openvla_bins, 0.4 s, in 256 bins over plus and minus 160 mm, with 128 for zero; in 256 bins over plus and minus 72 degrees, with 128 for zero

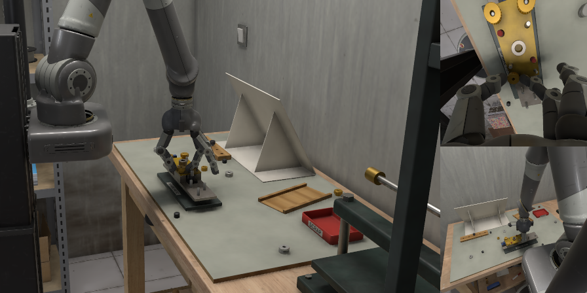R -113 53 1727, -3 95 32, 100 1 7, 24, tips 0 -25 176, 30 94 176, 0 22 178, -30 98 175. Base. Camera 707, 3 -95 -32

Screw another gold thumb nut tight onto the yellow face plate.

128 128 128 129 99 118 39 128 129 128 128 132 126 128 128 128 128 132 126 128 128 128
